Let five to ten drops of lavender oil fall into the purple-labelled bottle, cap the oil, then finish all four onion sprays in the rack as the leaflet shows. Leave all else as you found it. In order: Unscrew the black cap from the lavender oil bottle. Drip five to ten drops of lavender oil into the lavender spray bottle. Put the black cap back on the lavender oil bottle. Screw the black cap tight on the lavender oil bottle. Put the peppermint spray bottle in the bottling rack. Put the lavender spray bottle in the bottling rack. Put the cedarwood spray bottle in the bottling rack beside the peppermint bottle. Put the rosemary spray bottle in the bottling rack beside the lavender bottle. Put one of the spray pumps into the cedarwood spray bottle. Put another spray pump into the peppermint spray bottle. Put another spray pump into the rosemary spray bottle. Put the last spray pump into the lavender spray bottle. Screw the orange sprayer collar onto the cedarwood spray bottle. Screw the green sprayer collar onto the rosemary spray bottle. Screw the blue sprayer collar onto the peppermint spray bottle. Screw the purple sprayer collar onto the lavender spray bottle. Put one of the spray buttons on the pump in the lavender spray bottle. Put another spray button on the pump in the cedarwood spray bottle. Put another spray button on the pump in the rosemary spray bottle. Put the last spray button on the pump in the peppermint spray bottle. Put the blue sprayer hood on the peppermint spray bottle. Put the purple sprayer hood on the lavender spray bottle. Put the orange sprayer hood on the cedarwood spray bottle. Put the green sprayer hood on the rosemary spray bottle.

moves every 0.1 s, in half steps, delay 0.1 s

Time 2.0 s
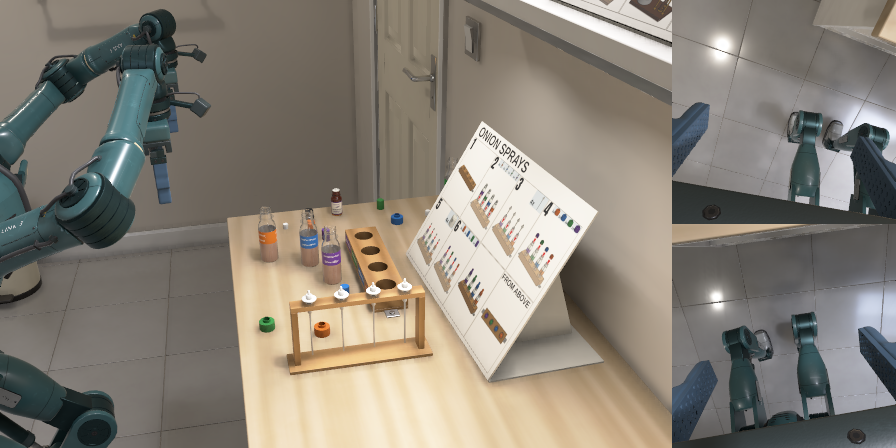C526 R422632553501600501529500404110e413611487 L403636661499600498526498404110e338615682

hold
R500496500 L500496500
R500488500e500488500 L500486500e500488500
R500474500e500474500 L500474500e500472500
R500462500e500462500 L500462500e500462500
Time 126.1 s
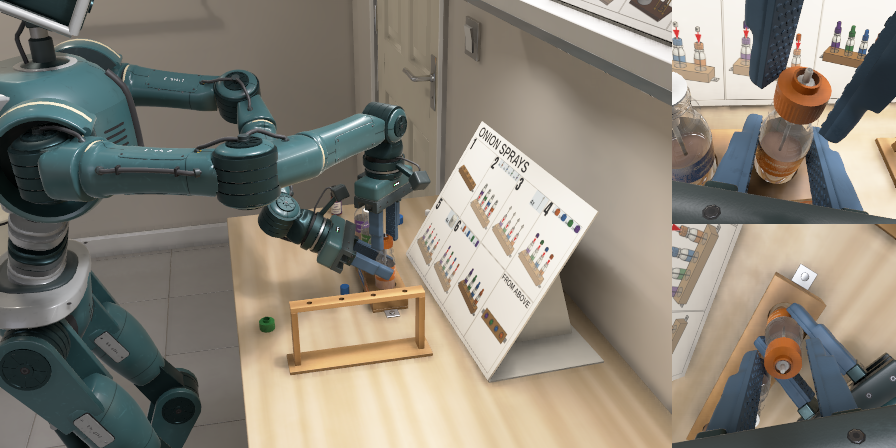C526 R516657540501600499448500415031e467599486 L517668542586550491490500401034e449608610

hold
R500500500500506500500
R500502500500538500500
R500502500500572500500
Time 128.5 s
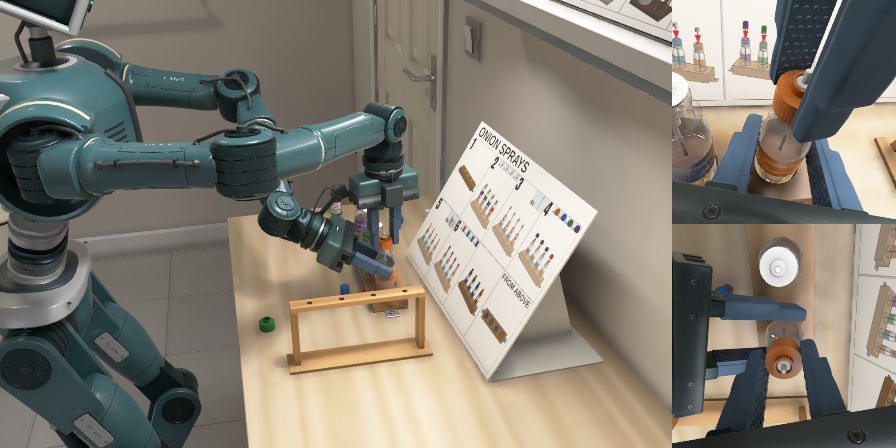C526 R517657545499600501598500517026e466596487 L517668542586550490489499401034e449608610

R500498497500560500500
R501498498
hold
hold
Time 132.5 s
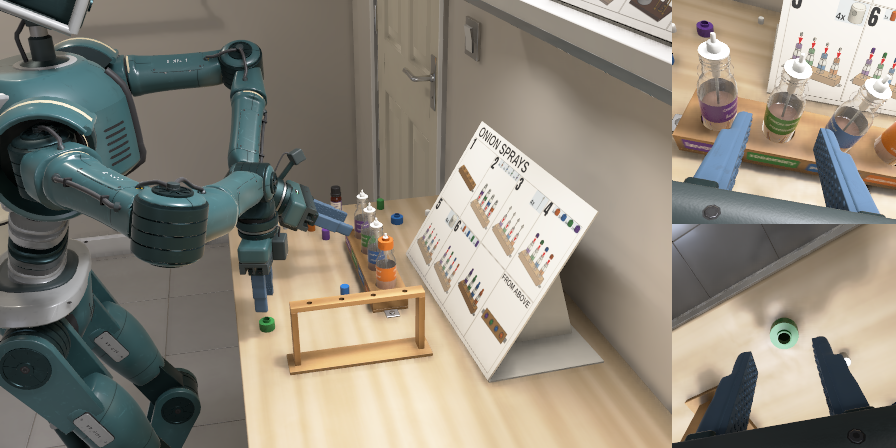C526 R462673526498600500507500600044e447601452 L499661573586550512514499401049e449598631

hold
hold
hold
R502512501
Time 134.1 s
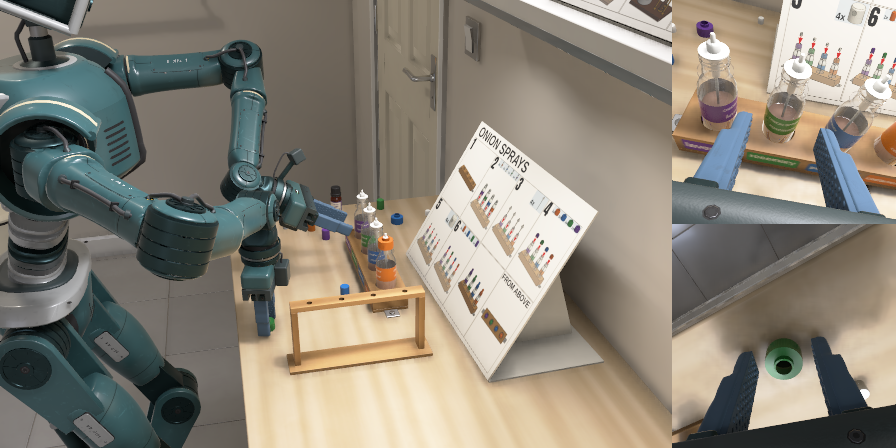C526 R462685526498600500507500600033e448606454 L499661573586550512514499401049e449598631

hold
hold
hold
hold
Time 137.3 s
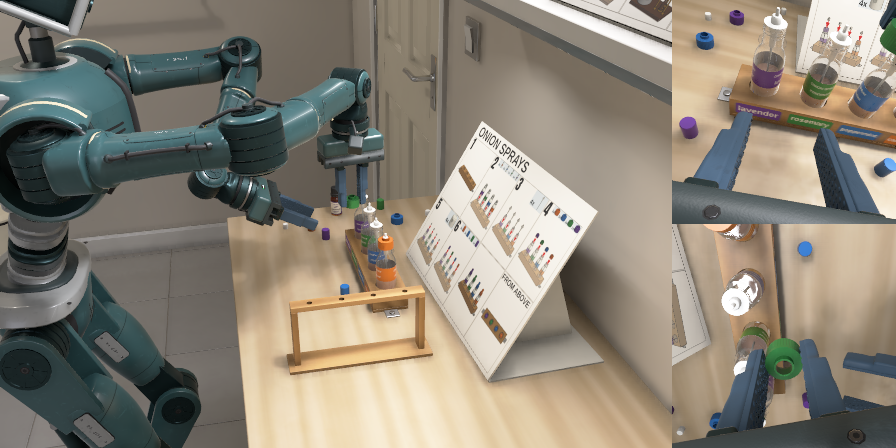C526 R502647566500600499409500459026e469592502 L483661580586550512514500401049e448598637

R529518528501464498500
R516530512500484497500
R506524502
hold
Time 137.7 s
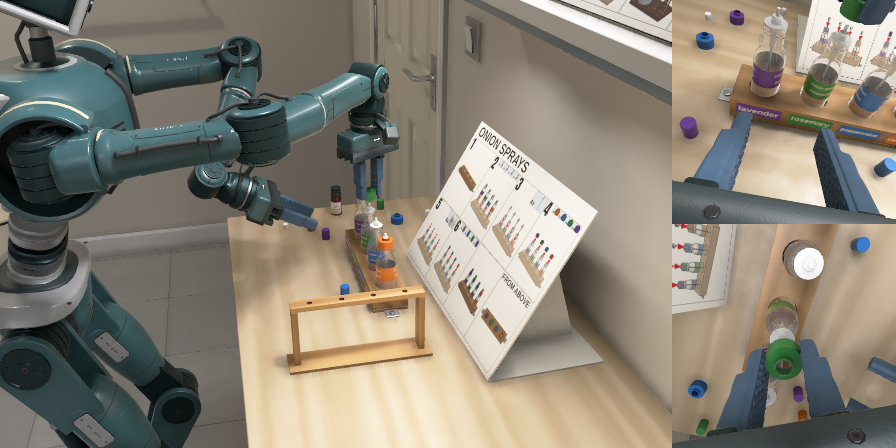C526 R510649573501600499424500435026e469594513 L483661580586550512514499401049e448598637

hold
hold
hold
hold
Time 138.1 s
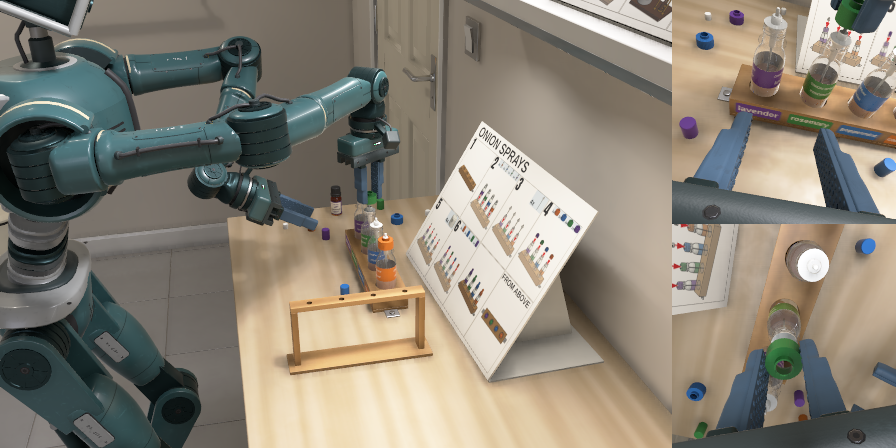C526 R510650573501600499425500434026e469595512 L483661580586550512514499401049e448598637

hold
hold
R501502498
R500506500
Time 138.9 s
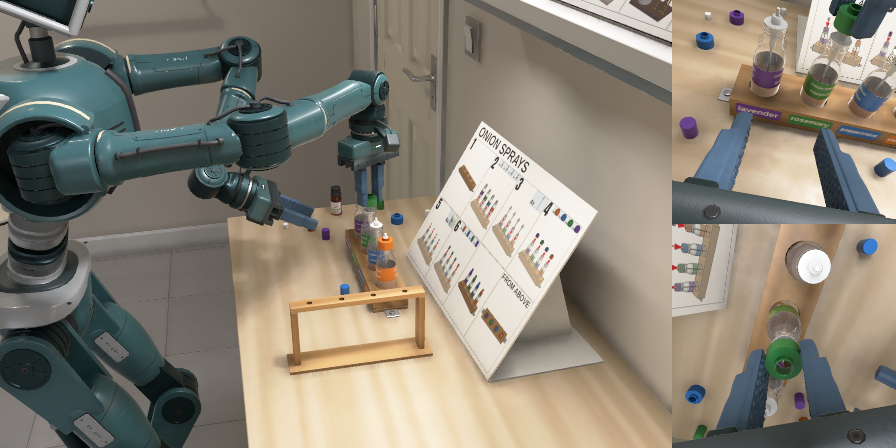C526 R510652573501600499424500435026e469595512 L483661580586550512514499401049e448598637

R502510501
R502512501
R499512502
R499512502
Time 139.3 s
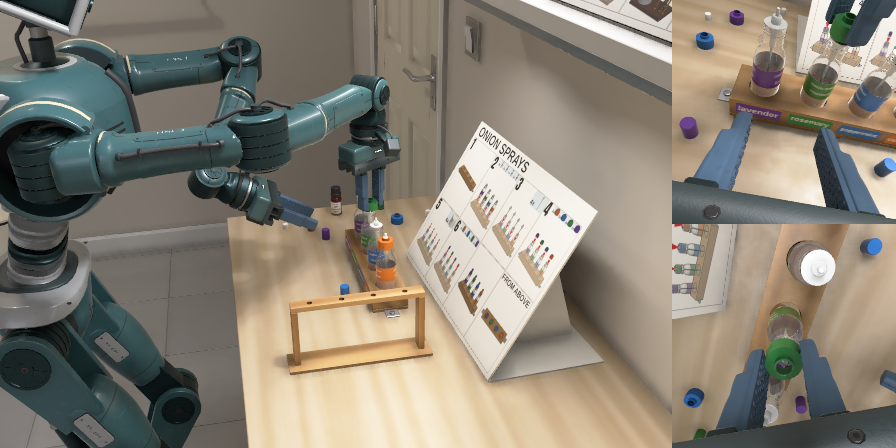C526 R510654573501600499424500435026e469597513 L483661580586550512514499401049e448598637

R500500500
hold
hold
hold
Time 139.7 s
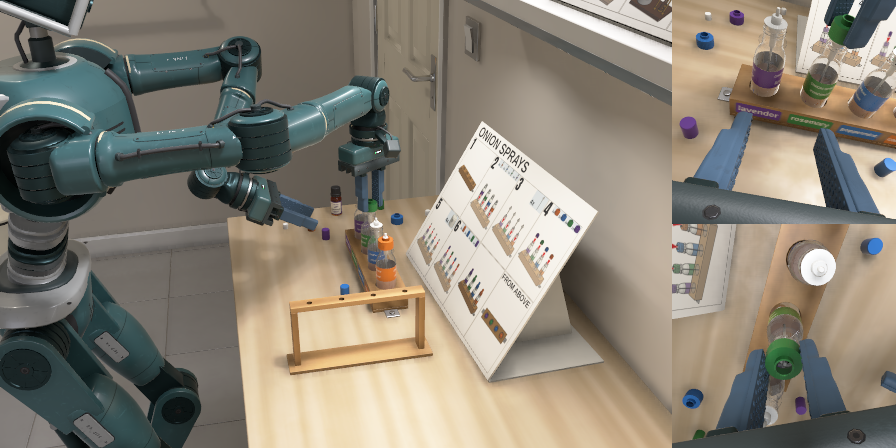C526 R510654573501600499424500435026e469597513 L483661580586550512514499401049e448598637

hold
hold
hold
R500490500
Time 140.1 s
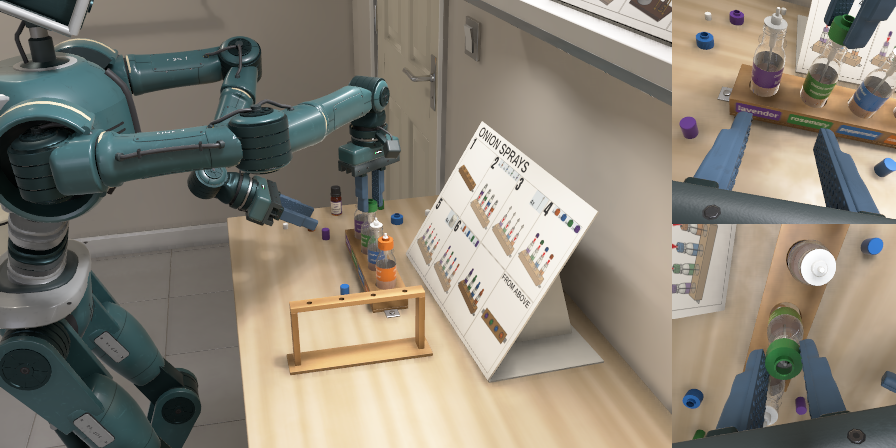C526 R510654573501600499424500435026e469597513 L483661580586550512514499401049e448598637

R500482500
R500476500
R501480498
R501486498
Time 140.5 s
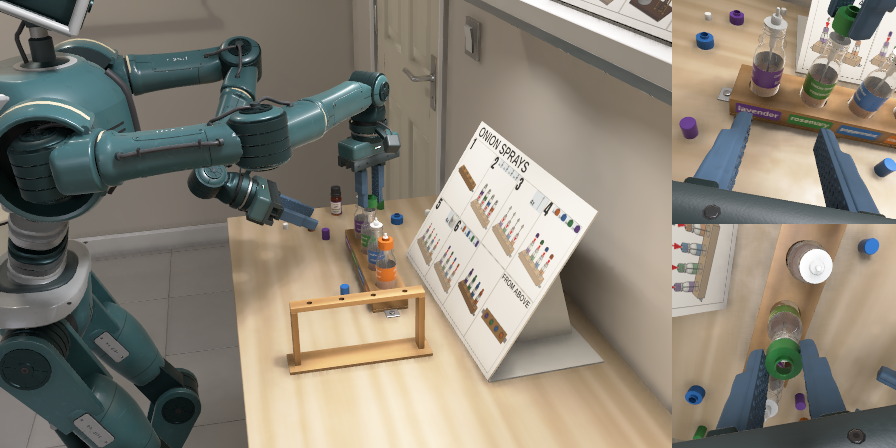C526 R510652573501600499424500434026e469595513 L483661580586550512514499401049e448598637

R500496500
hold
hold
hold
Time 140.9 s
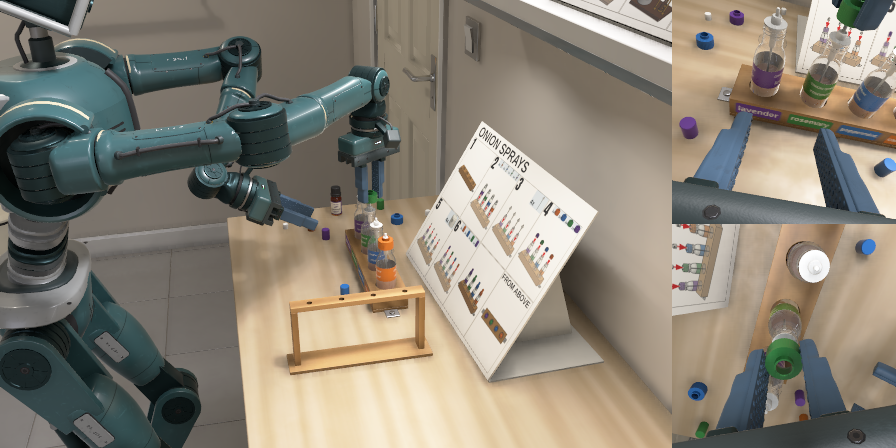C526 R510650573501600499424500435026e469594513 L483661580586550512514499401049e448598637

R500500500
hold
hold
hold
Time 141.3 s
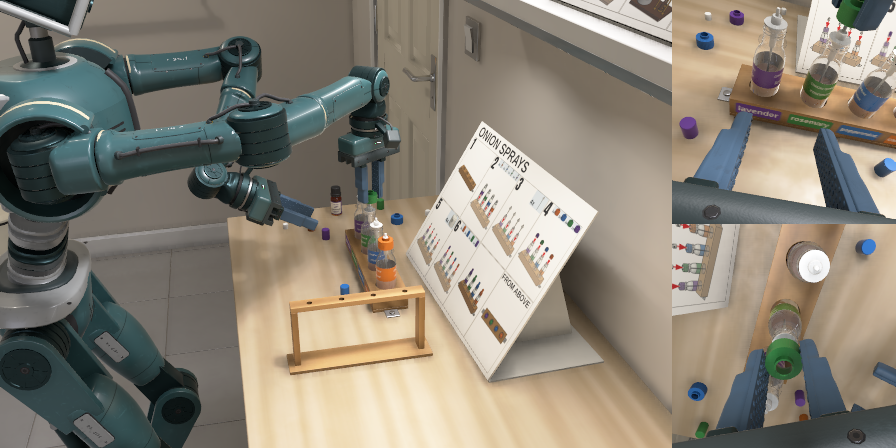C526 R510650573501600499424500435026e469595513 L483661580586550512514499401049e448598637

hold
R500504500
R500510500
R499514502
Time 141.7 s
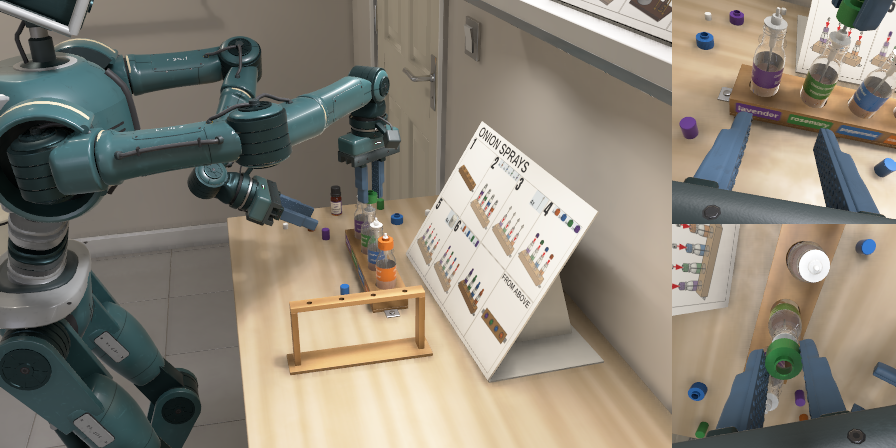C526 R510650573501600499424500435026e469595513 L483661580586550512514499401049e448598637

R499512502
R499512502
R497512500
R498512499
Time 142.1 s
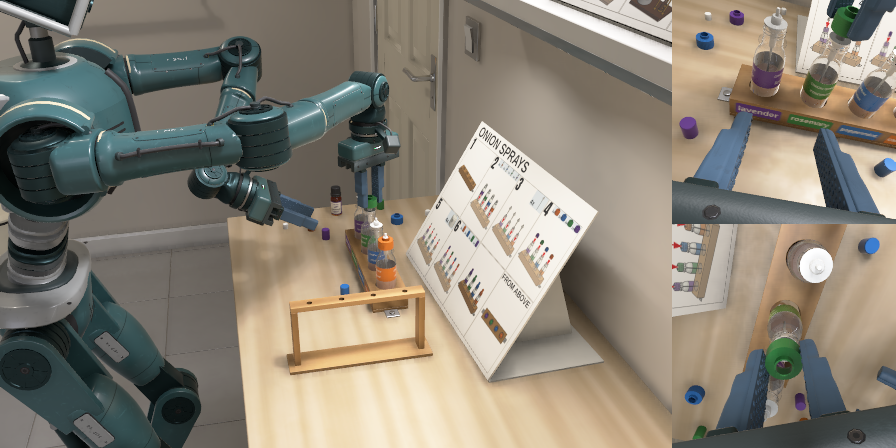C526 R510653573501600499424500434026e469596513 L483661580586550512514499401049e448598637

R498512499
R500512497
R501510498
R501510498
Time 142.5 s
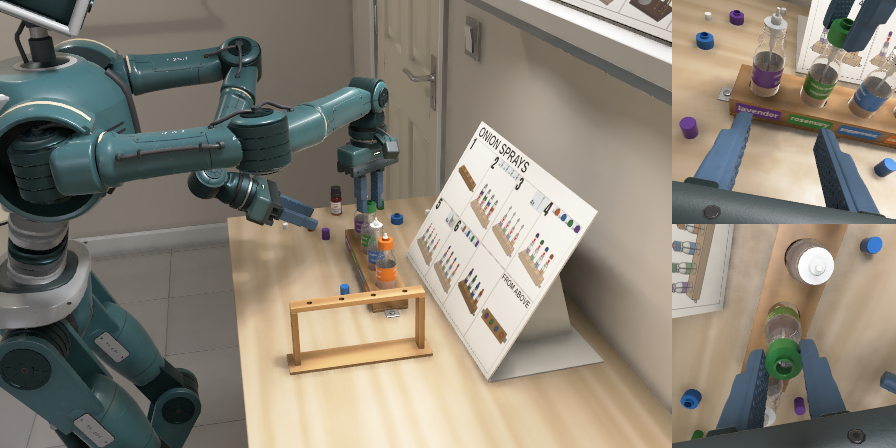C526 R510655573501600499424500434026e469597512 L483661580586550512514499401049e448598637

R500510500
R500510500
R500500500
hold
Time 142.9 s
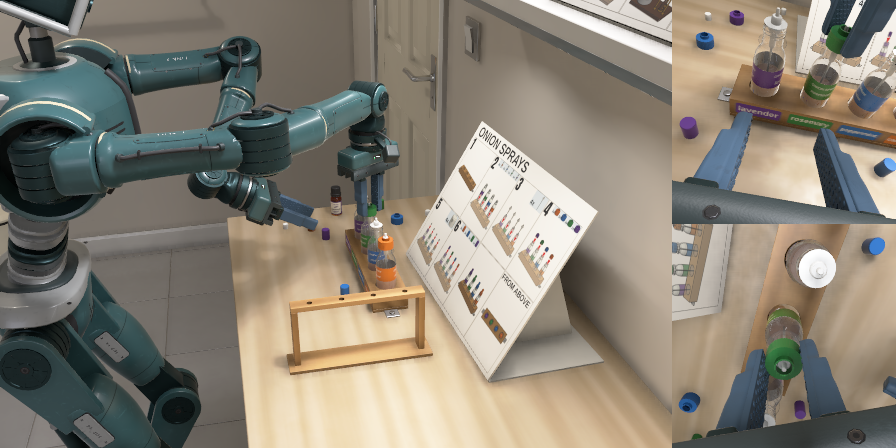C526 R510657572501600499424501435026e469598512 L482661580586549512514499401049e448598637

hold
hold
hold
hold
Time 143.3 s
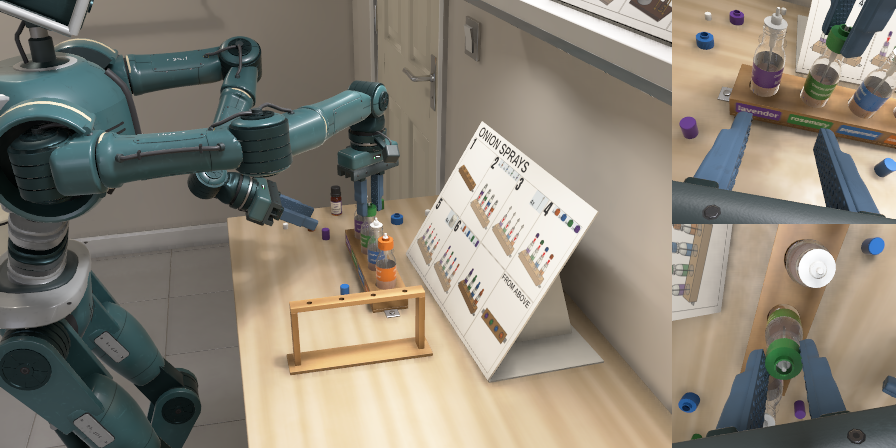C526 R510657572501600499424500434026e469598512 L483661580586550512514499401049e448598637

hold
hold
L515502491500498500500
L531504481500496500500
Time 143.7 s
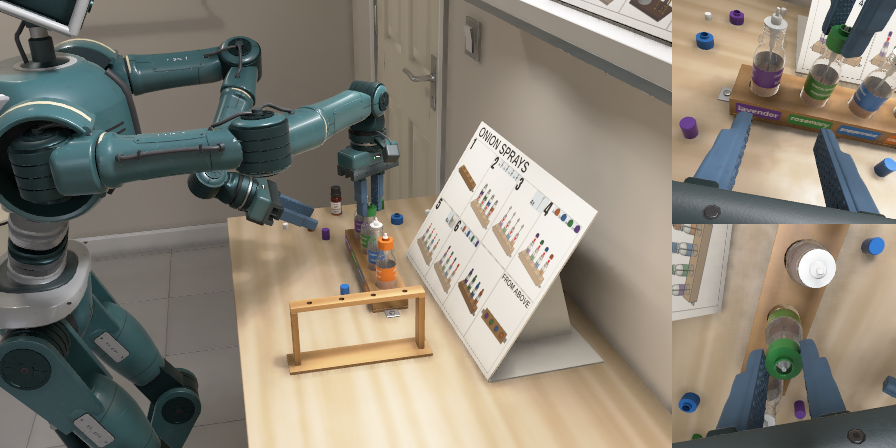C526 R510657572501600499424500435026e469598512 L483661580586550512514499401049e448598637

L551506469500490500500
L564508464500486500500
L566510468500486500500
L560512479500490500500
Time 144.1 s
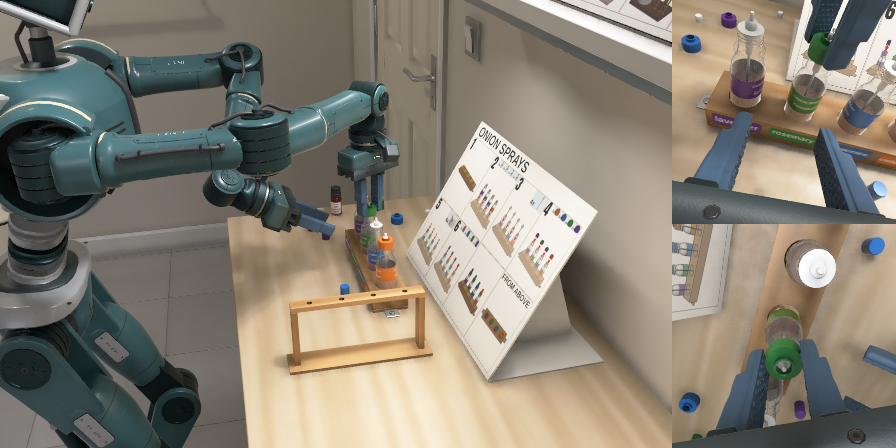C526 R510657572501600499424500435026e469598512 L492662574585549518521500402049e449600630

L552516493500494500500
L546520503
L544524509
L540524511500500500500
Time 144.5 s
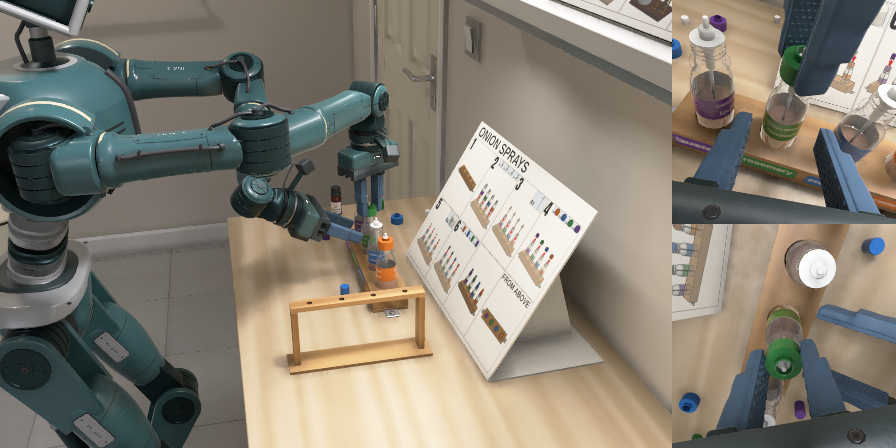C526 R510657572501600499424500435026e469598512 L504665572584549523526500404049e450603625

L535520510
L528518510
L518512507
hold
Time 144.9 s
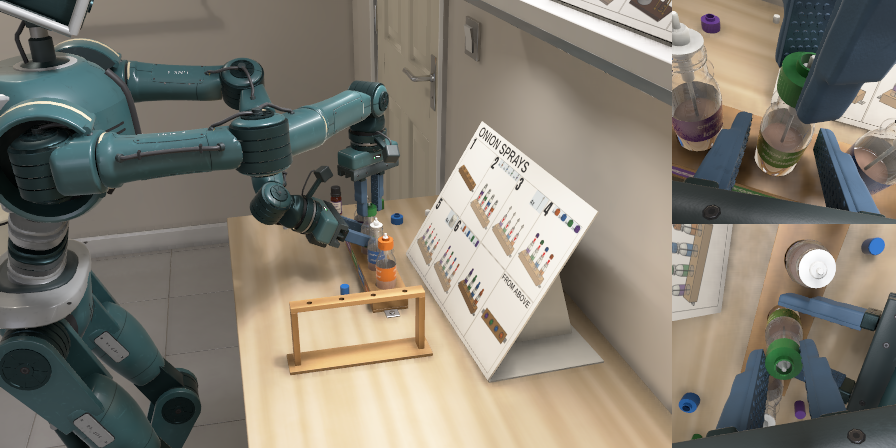C526 R510657572501600499424500435026e469598512 L511670574584549523526500404049e450606624

hold
L498498499500500500460
L500498500500500500460
L500500500500500500460
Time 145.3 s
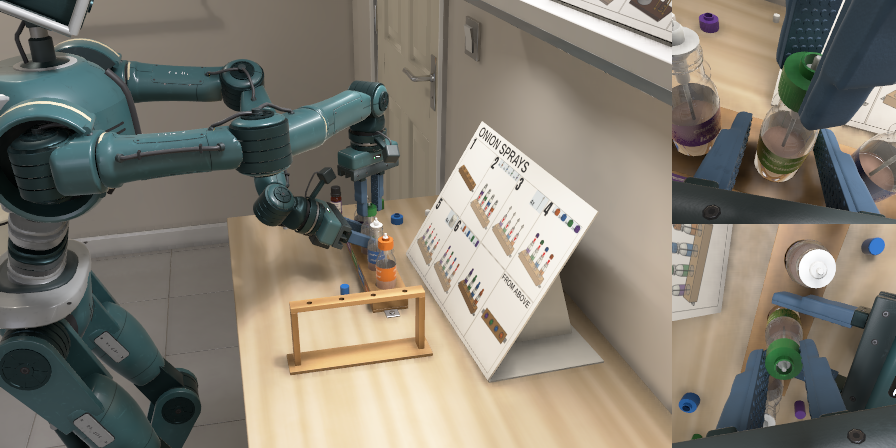C526 R510657572501600499424500435026e469598512 L512670575584549523526500404048e450607624

L500500500500500500461
hold
hold
hold
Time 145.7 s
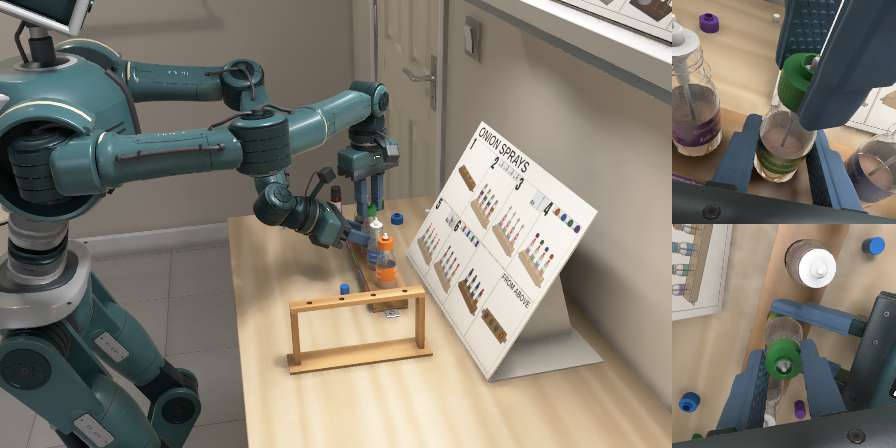C526 R510657573501600499424500434026e469598512 L512670575584549523526500404035e450606624

hold
hold
R502500501500536500500
R502500501500576500500
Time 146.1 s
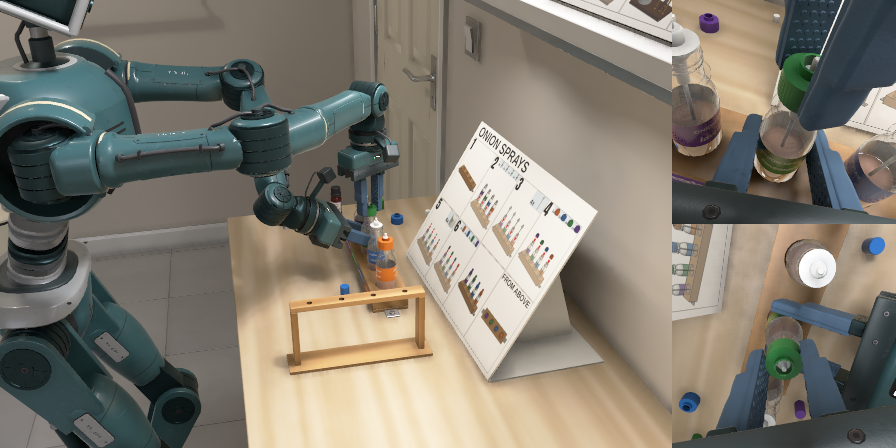C526 R510657573501600499424500434026e469598512 L512670575584549523526500404035e450606624

R502500501500600500500
R500500503500610500500 L500500500500500500500
R500500503500616500500
R499500502500616500500
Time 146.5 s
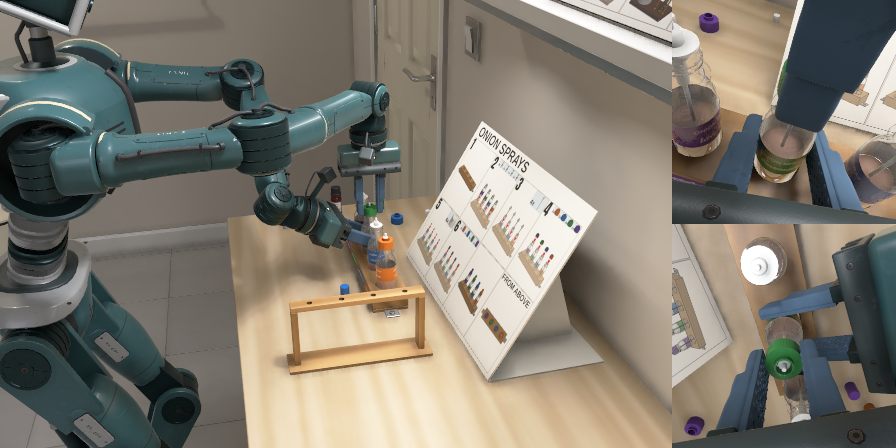C526 R508657573500600498400500494026e469598513 L512670575584550523526500404035e450606625

R499500502500616500500
R500500500500616500500
R500500500500616500500
R500500500500616500500
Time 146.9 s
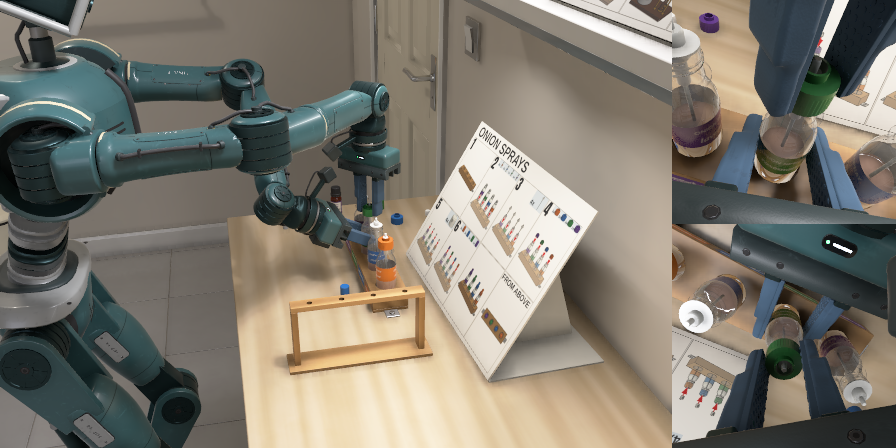C526 R508657576499600499428500570026e469597513 L512670575584550523526500404035e450606625

R500500500500616500500
R500498500500616500500
R500498500500616500500
R500498500500616500500
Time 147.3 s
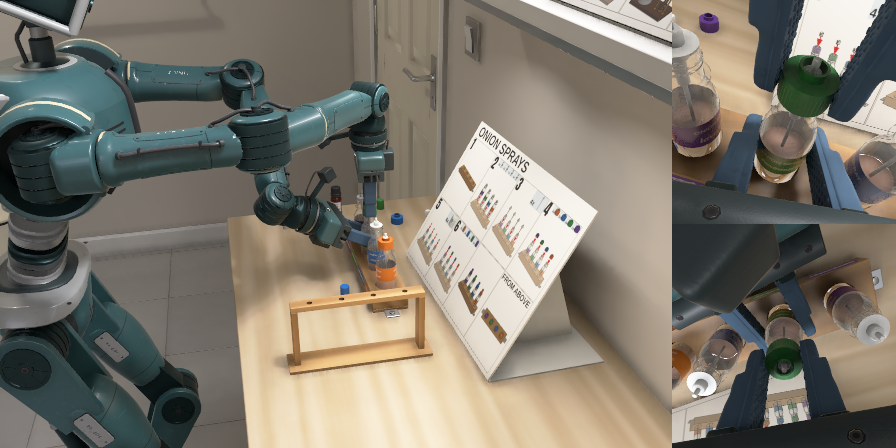C526 R509657577498600500503500600026e469597513 L512670575584550523526500404035e450606625

R502500501500618500500
R502498501500618500500e499486504
R502498501500616500500
R499498502500614500500
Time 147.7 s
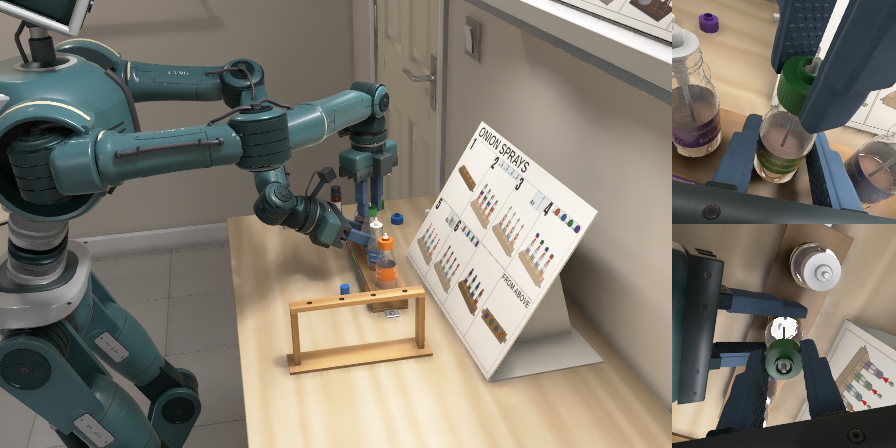C526 R511657578498600501577501564026e469595513 L512670575584550523526500403035e450606625

R499498502500608500500
R500498500500592500515
R500498500500556500509
R500500500500522500500 L500500500
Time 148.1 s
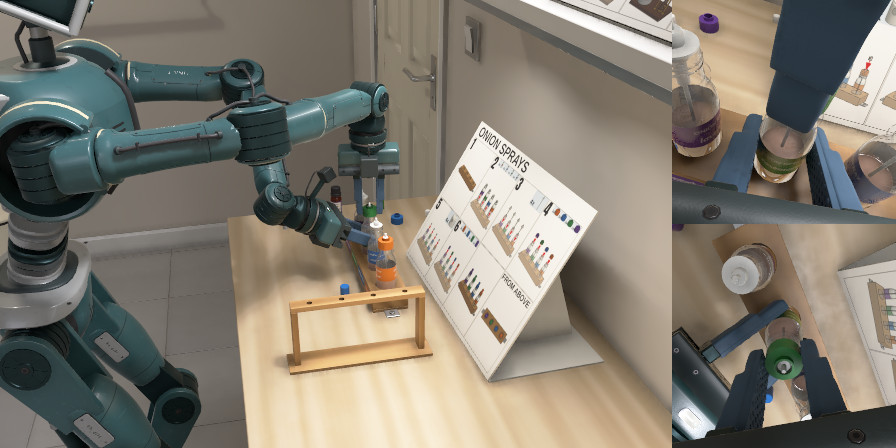C526 R512657577500600502600500494031e469594513 L512670575584550523526500403035e450606625

hold
R500502500500494500500
R500500500500460500500
R500500500500422500500
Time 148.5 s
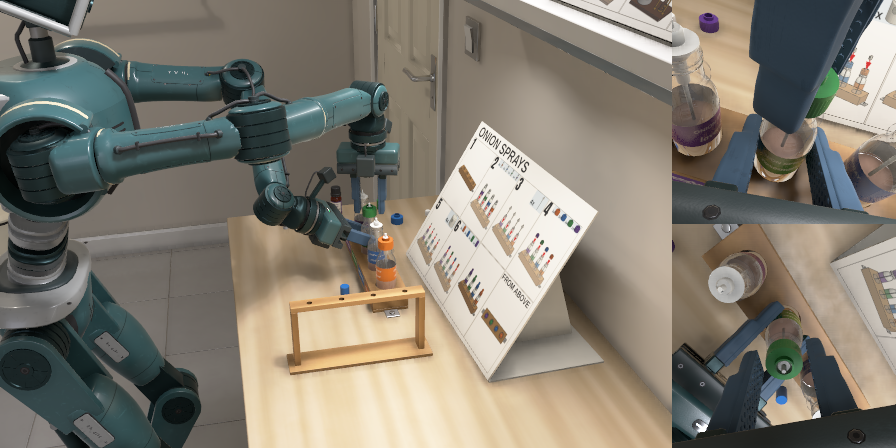C526 R513657577500600502599500486035e469594513 L512670575584550523526500404035e450606625

R500500500500396500500
R498502499500384500500
R500502497500378500500
R501500498500376500500
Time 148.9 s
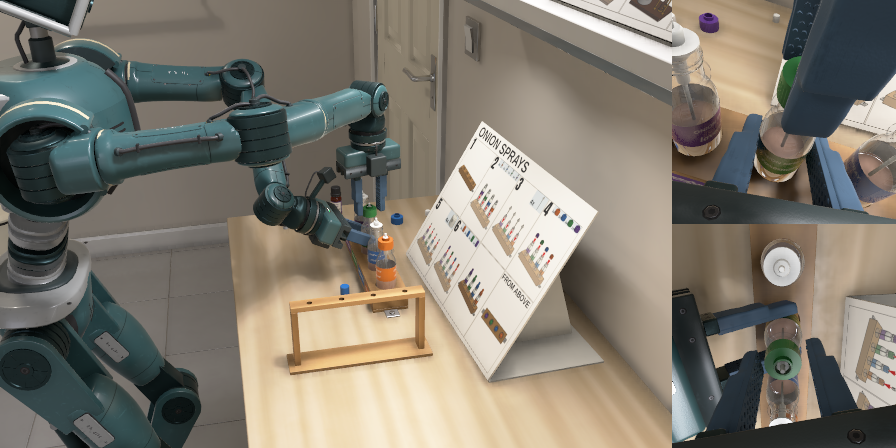C526 R511657578499600501586500551035e469595513 L512670575584550523526500404035e450606625

R502498501500378500500
R500500503500378500500
R499500502500378500500
R500500500500376500500
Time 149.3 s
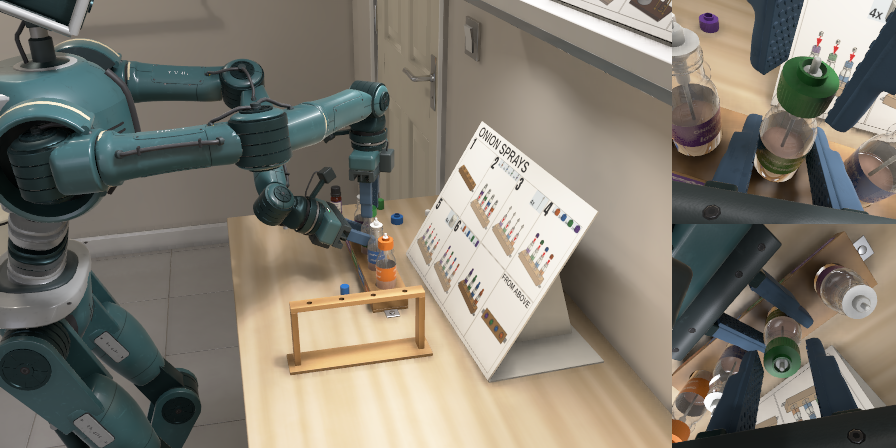C526 R509657578498600500516500599035e469596513 L512670575584550523526500404035e450606625

R498500499500376500500
R500500500500378500500
R500500500500378500500
R500500500500378500500
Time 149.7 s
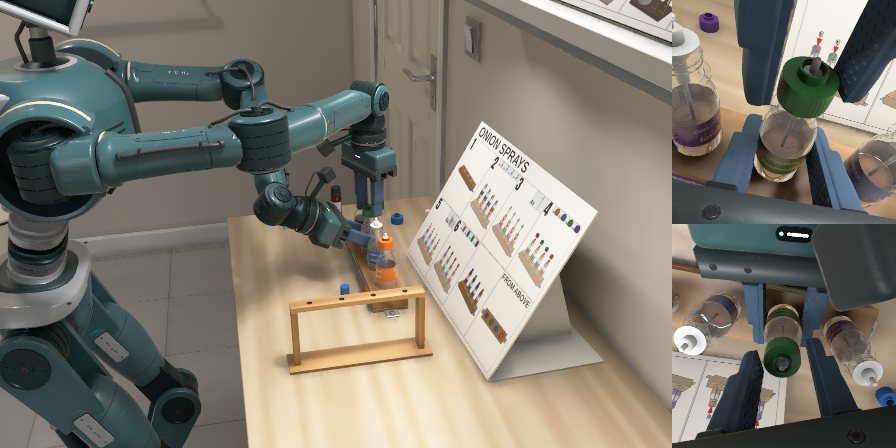C526 R508657576499600498433500575035e469597513 L512670575584550523526500404035e450606625

R500500500502376501500
R500500500502378501500
R500500500500378500500
R500500500501378498500
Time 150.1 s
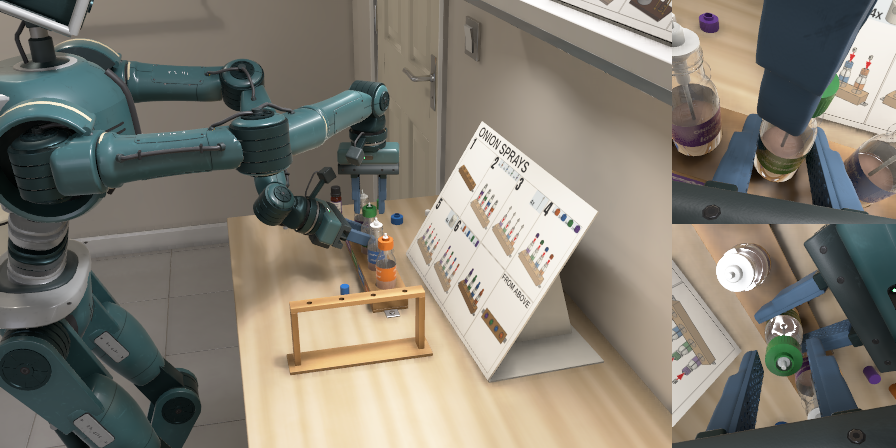C526 R508657574500600498400500496035e469598513 L512670575584550523526500404035e450606625

R500500500500376500500
R501500498500378500500
R500500500500386500500
R500500500502402501465
